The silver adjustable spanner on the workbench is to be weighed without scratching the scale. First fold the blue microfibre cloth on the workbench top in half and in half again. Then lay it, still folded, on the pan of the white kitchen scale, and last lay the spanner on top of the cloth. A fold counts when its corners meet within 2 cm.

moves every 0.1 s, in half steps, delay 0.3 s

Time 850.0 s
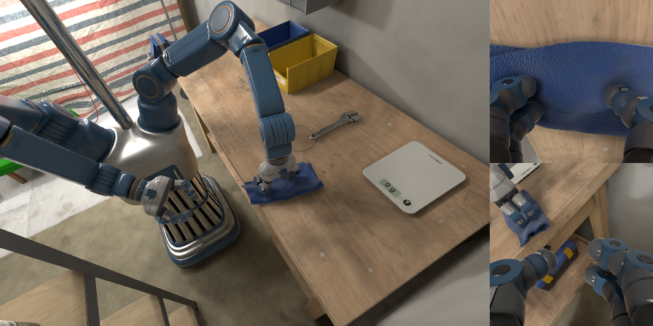C553 R441637322588544484467534412031t500472616i515526617m485526617e354546331 L503652344498600499593502538059t500541616i515460617m485460618e481568413

R505504503471484494500 L503468504500504500500t500488497i500509498m500509498
R506506505469482495500 L507472504500506500500t500498500i500502500m500502500
R506506505469482495500 L511476506500510500500
R508506506469482495500 L511480508500512500500
R508508506471482496500e514518491 L513484509500514500500
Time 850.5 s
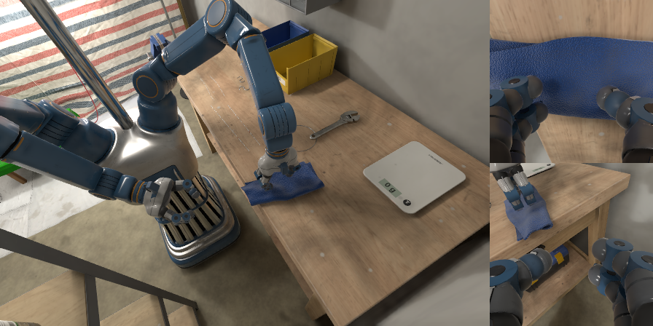C553 R442638323592537487482511402035t500470616i515528617m485529617e359549331 L504644345498600499593502535043t500533615i515467616m485467617e480565414

R508508506471482496500 L517488511500516500500
R508510506471482496500 L517488511501518498500
R509508509471482496500 L517488511501518498500
R509508509471482496500 L517488511500518500500
R510508507471482496500 L519488512500518500500
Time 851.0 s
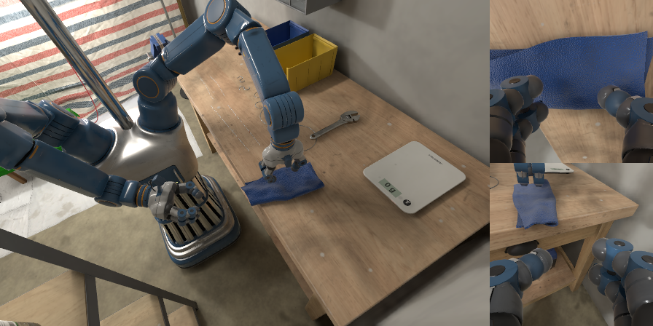C553 R444641325595530494499483401036t500470616i515528617m485529617e363553329 L508640347499600499598501522049t500537616i515465617m485465617e480564416

R510510507471480496500 L519488512500518500500
R508508506470480498500 L517488511500518500500
R508508506468482497500 L517490511500518500500
R509508509469482495500 L517488511501516498500
R509510509471482496500 L517488511501516498500
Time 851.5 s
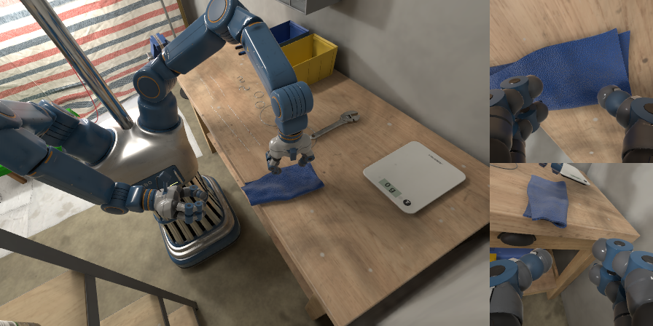C553 R447643326597526503515456411036t500470616i515528617m485529617e368556329 L513637350499600499600501505049t500537616i515465617m485465617e480565418

R510508507471482496500 L517488511500518500500
R508508506471482496500 L519488512500518500500
R508508506471482496500 L519488512500518500500
R510508507471482496500 L517488511500518500500
R510508507471482496500 L517488511501518498500
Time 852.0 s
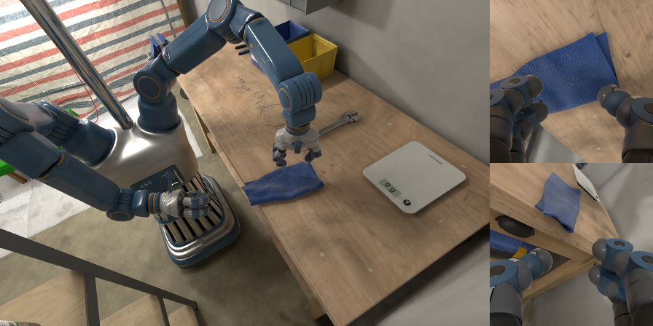C553 R449646328596524513526432431036t500470616i515528617m485529617e373559329 L518633353499600500599501488049t500537616i515465617m485465617e481565419

R509510509471482496500 L519488512501518498500
R511508508471482496500 L519488512500520500500
R516508508470482493500 L519488512500522500500
R518510509470482493500 L520486513500524500500
R519508510471482491500 L522486514500526500500
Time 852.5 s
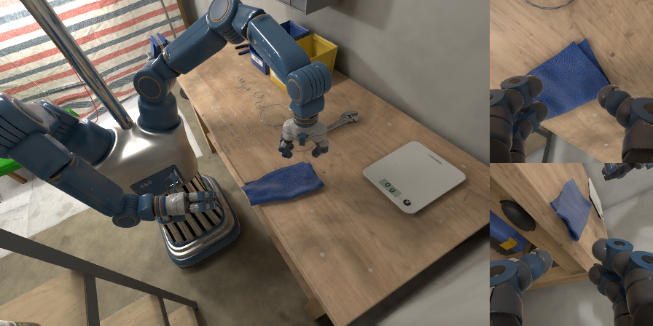C553 R452648330594525522532415458036t500470616i515528617m485529617e377562331 L523630356499600500596501470049t500537616i515465617m485465617e481566420

R523508512472482490500 L524484515500530500500
R526508511473484488500 L524484515501532498500
R526510511473484486500 L522484514500532500500
R524508510475486487500 L520486513500530500500
R520506508480488492500 L519488512500524500500
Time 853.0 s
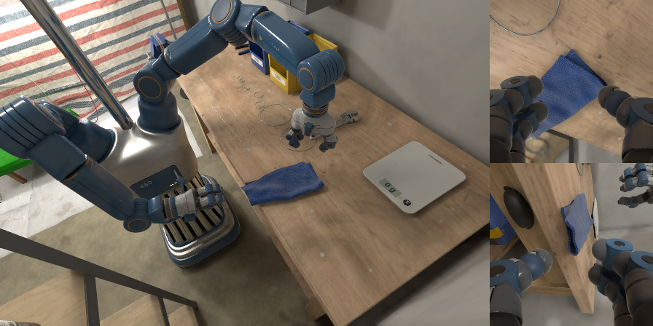C553 R458651333592524531529405489036t500470616i515528617m485529617e383566333 L529626360500600501584500446049t500537616i515465617m485465617e482568421

R515504506485490494500 L513490509500518500500
R509502505491494495500 L508494506500510500500
R504500502
hold
hold
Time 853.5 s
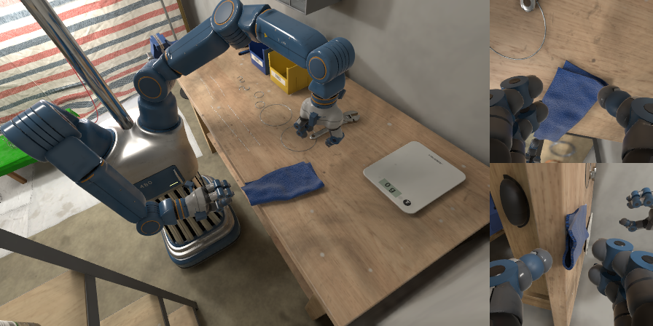C553 R463653335590522537521402508036t500470616i515528617m485529617e387571334 L534624362499600500572501430049t500537616i515465617m485465617e483569420

R514498507
R529498513
R535500514
R535500514
R533498515
R528498515498500499500
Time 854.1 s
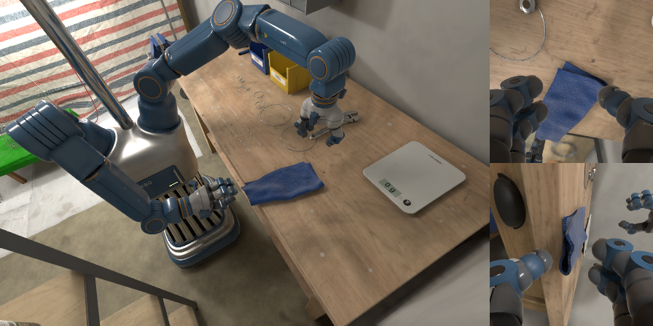C553 R467652337590522537520402508036t500470616i515528617m485529617e389572335 L534624362500600500572501430049t500537616i515465617m485465617e483569420

R523496512
R519494510
R512488507
R504482505
R503478504
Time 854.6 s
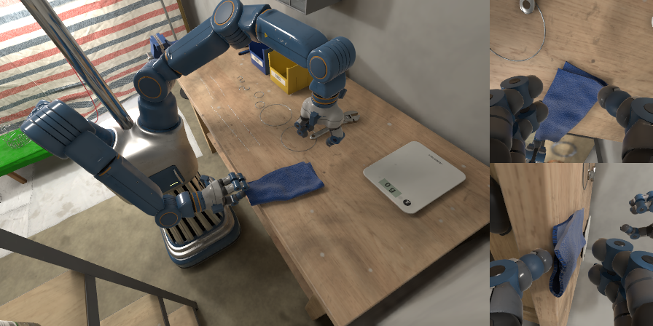C553 R475652340590522537520402509036t500470616i515528617m485529617e392573338 L534624362500600500572501430049t500537616i515465617m485465617e483569420

R504480502
R505484503
R505486503
hold
hold
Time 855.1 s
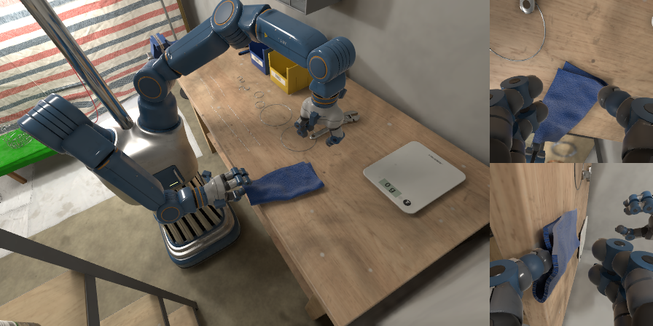C553 R477648341590522537520402509036t500470616i515528617m485529617e391570339 L534624362500600500572501430049t500537616i515465617m485465617e483569420

hold
R502500501498502508500
R505500503493502517500
R508498506490500524500
R508500506489500530500
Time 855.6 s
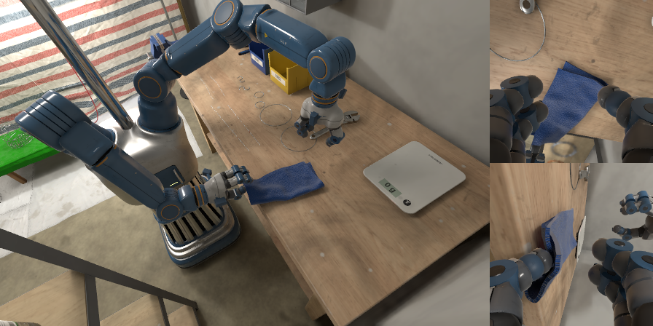C553 R478646341590523537521403509036t500470616i515528617m485529617e391568340 L534624362500600500572501430049t500537616i515465617m485465617e483569420

R509502505487500534500
R509500505487500534500e511474549
R507502504488500532500
R507502504487500529500
R508502502489500526500
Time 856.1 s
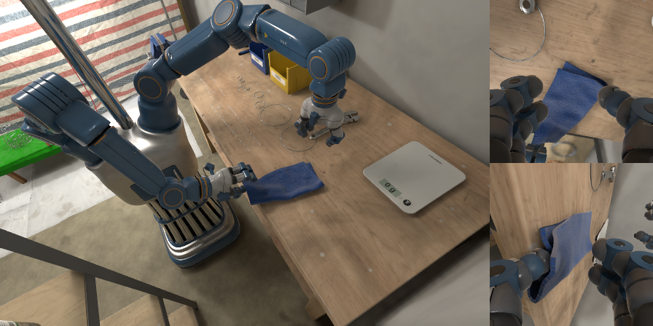C553 R480647343581549533545413518036t500470616i515528617m485529617e392561350 L534624362500600500572501430049t500537616i515465617m485465617e483569420

R505502503492500520500
R502502501493500512500
hold
R500498500
hold
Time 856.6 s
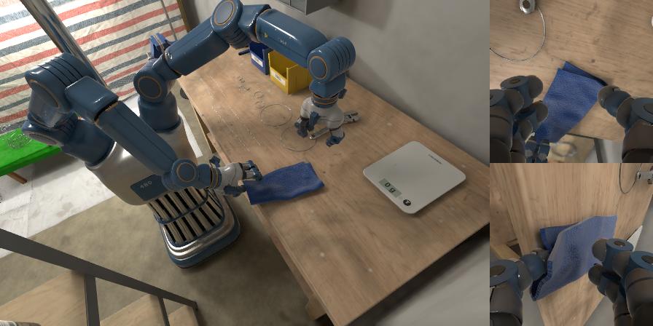C553 R482647343567569527564428526036t500470616i515528617m485529617e395559360 L534624362500600500572501430049t500537616i515465617m485465617e483569420

hold
hold
R499498502
hold
hold
R499500502
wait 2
R498500499t500503500i500496500m500496500
R496500498502500501500t500504500i500495500m500495500
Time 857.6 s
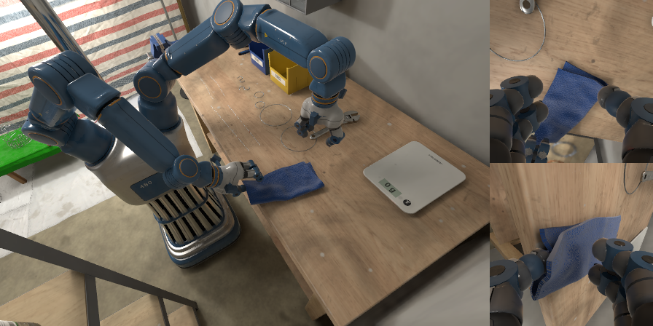C553 R482647344566570527565428527036t500470616i515528617m485529617e395559360 L534624362500600500572501430049t500537616i515465617m485465617e483569420

R496502498
R496502498t500504500i500495500m500495500
R495502497t500504500i500495500m500495500
R494500499t500504500i500495500m500495500
R494500499t500504500i500495500m500495500
R496502500t500504500i500495500m500495500
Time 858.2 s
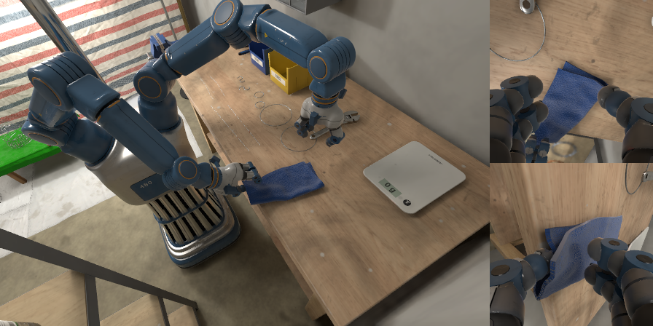C553 R481648343566570527565428526025t500475616i515523618m485523617e395559359 L534624362500600500572501430049t500537616i515465617m485465617e483569420

R496502500t500504500i500494500m500495500
R496502500t500504501i500494500m500494500
R495502497t500504500i500493502m500494500
R495502497t500505500i500493502m500493502
R496502500t500506500i500492501m500493502
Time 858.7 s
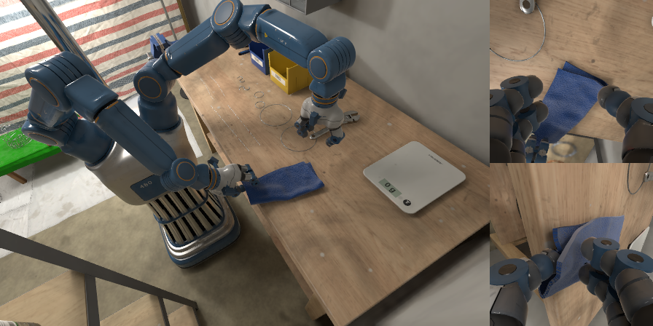C553 R480648342566570527565428526014t500480616i515516618m485517618e395559359 L534624362500600500572501430049t500537616i515465617m485465617e483569420

Rt500505500i500493499m500493501
Rt500505500i500493498m500493499
Rt500506500m500494498
Rt500506500
Rt500506499
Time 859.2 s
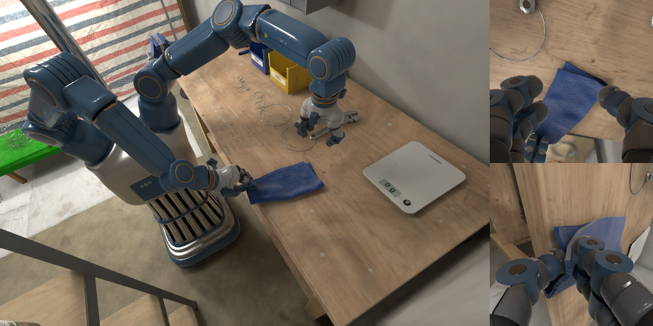C553 R479649342566570527565428526000t500487616i515509620m485510620e394559358 L534624362500600500572501430049t500537616i515465617m485465617e483569420

Rt500504499m500497499
Rt500501499
Ri500501500
Rt500506497i500498499m500498499
R500498500t500512493i500493497m500494497
R502488501t500516489i500489494m500489494
R505476503t500516488i500488493m500488493
R506470505t500515489
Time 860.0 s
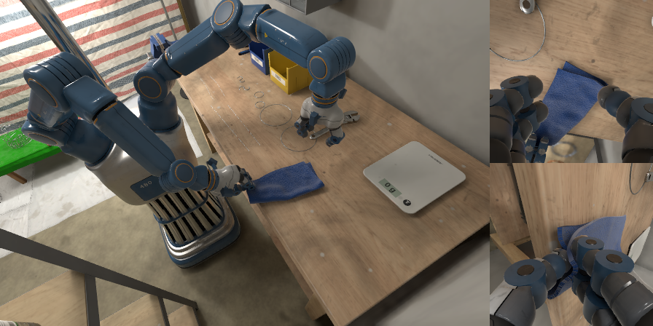C553 R479649342566570527565428526000t500490617i516509620m485508620e394559358 L534624362500600500572501430049t500537616i515465617m485465617e483569420

R508468506i499489494
R509468505t500515490
R507470504
R506472505
R507474504i498489494e499492515
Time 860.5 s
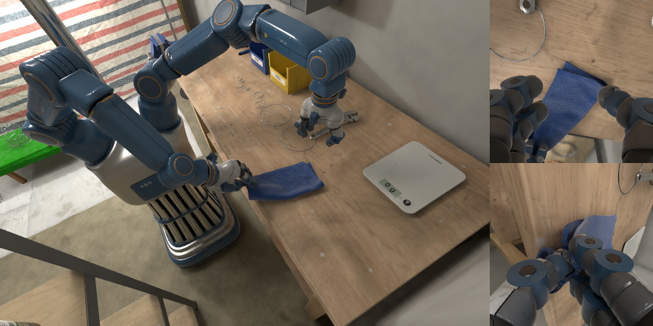C553 R481642343566570527565428526000t500492616i517507619m483507619e393556361 L534624362500600500572501430049t500537616i515465617m485465617e483569420

R504484502
Rt500515489
hold
hold
R507480504498502504500
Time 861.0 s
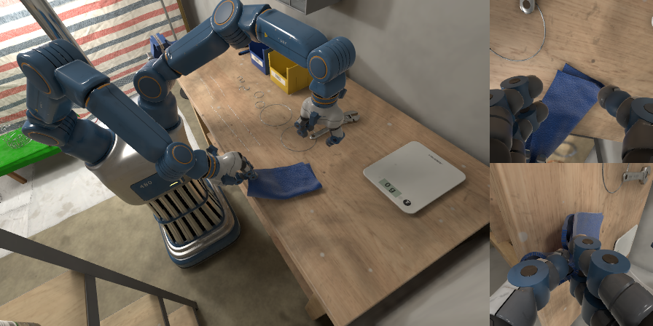C553 R482636344566570527565428526000t500492616i517507619m483507619e392554363 L534624362500600500572501430049t500537616i515465617m485465617e483569420

R515460506496502507500
R520446508495504509500
R524438510495506513500
R526432511495506513500
R527432512493506512500
R526432511495508509500e512508533
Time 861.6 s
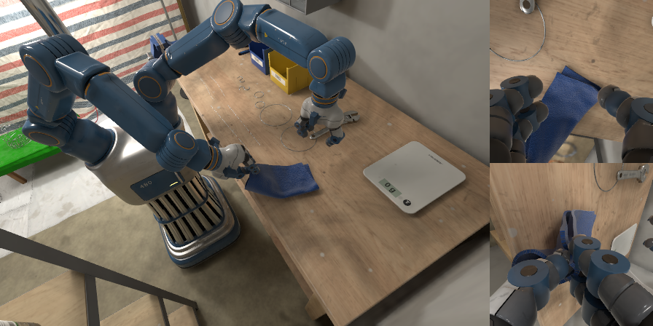C553 R486627345563574524569433526000t500492616i517506619m483507619e393552370 L534624362500600500572501430049t500537616i515465617m485465617e483569420

R524432510499510506500e510508528
R522430509499512502500t500516489m502489493
R521430507498514499500
R519430508499516497500
R519430508501518494500i498489493
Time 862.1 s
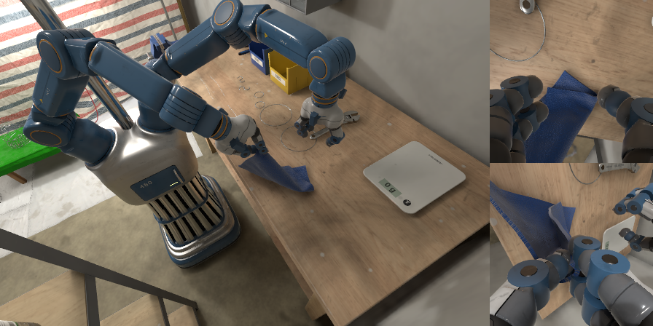C553 R493609348557580517577440523000t500492616i517506619m483507619e395553378 L534624362500600500572501430049t500537616i515465617m485465617e483569420

R517430507502518492500
R515436506501516494500
R513448505501514494500
R511464506500510496500
R505480503
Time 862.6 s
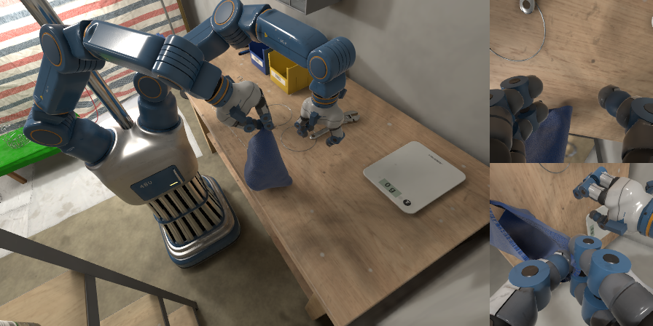C553 R498590350562578508577437510000t500492616i518506619m483507619e395553381 L534624362500600500572501430049t500537616i515465617m485465617e483569420

hold
hold
hold
hold
hold
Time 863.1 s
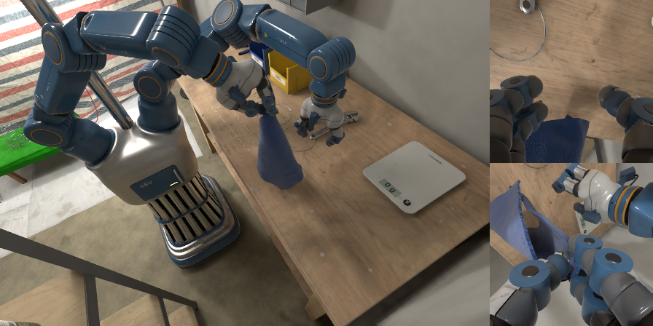C553 R500583350564576504576436506000t500493616i518506619m483507619e395553381 L534624362500600500572501430049t500537616i515465617m485465617e483569420

hold
hold
hold
hold
hold
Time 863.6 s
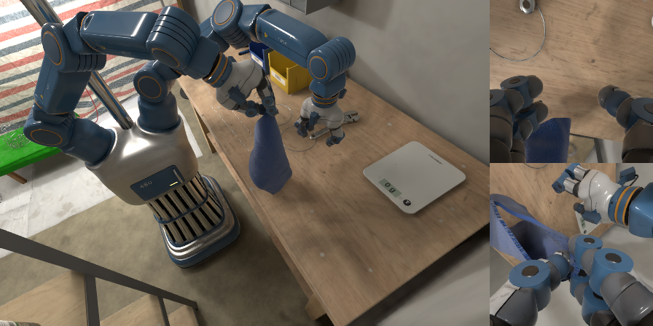C553 R500583350564576504576435506000t500493616i518506619m483507619e395553381 L534624362500600500572501430049t500537616i515465617m485465617e483569420

hold
hold
hold
hold
hold
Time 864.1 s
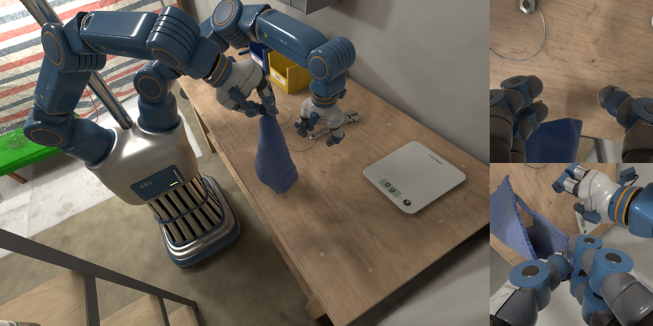C553 R500583350564576504576435506000t500493616i518506619m483507619e395553381 L534624362500600500572501430049t500537616i515465617m485465617e483569420

hold
hold
hold
hold
hold
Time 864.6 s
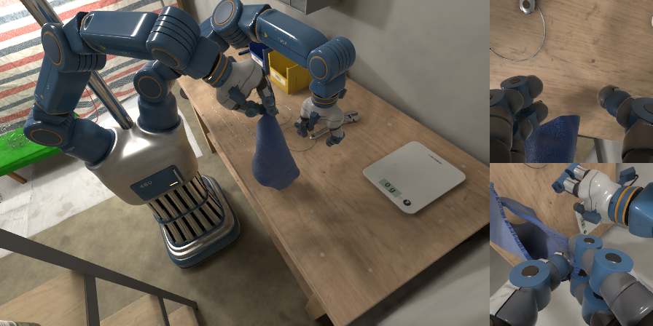C553 R500583350564576504576435506000t500493616i518506619m483507619e395553381 L534624362500600500572501430049t500537616i515465617m485465617e483569420

hold
hold
hold
hold
hold
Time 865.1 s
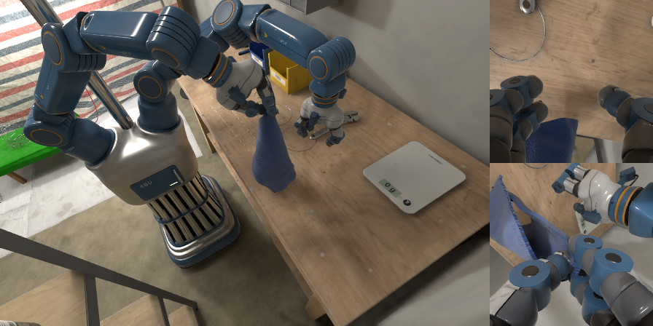C553 R500583350564576504576435506000t500493616i518506619m483507619e395553381 L534624362500600500572501430049t500537616i515465617m485465617e483569420

hold
hold
hold
hold
hold
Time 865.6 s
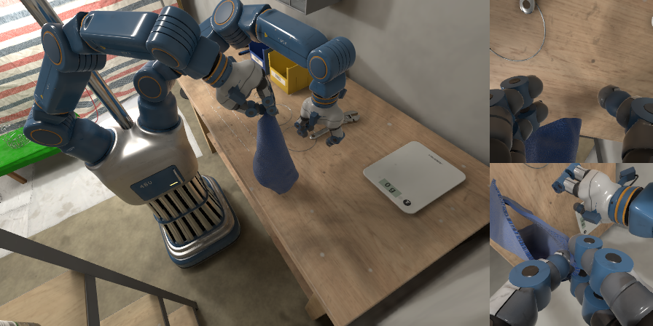C553 R500583350564576504576435506000t500493616i518506619m483507619e395553381 L534624362500600500572501430049t500537616i515465617m485465617e483569420

hold
hold
hold
hold
hold
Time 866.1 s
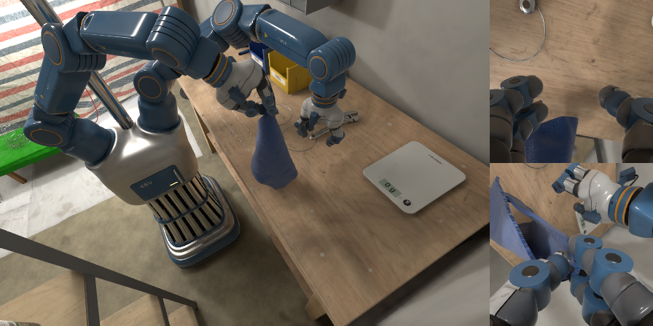C553 R500583350564576504576435506000t500493616i518506619m483507619e395553381 L534624362500600500572501430049t500537616i515465617m485465617e483569420

hold
hold
hold
hold
hold
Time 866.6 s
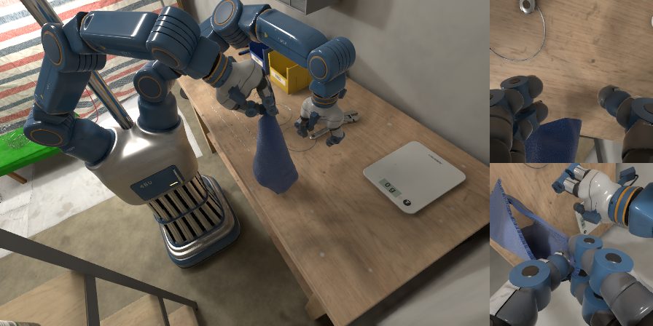C553 R500583350564576504576435506000t500493616i518506619m483507619e395553381 L534624362500600500572501430049t500537616i515465617m485465617e483569420

hold
hold
hold
hold
hold
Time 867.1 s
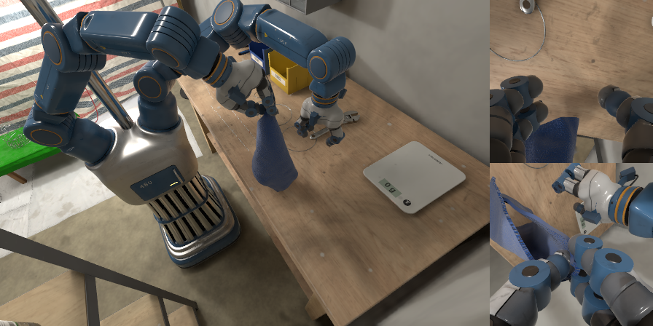C553 R500583350564576504576435506000t500493616i518506619m483507619e395553381 L534624362500600500572501430049t500537616i515465617m485465617e483569420

hold
hold
hold
hold
hold
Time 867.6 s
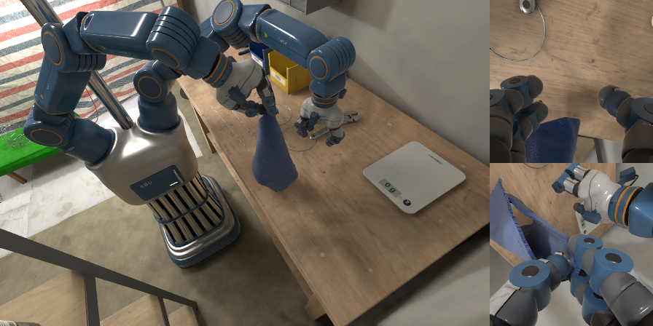C553 R500583350564576504576435506000t500493616i518506619m483507619e395553381 L534624362500600500572501430049t500537616i515465617m485465617e483569420

hold
hold
hold
hold
hold
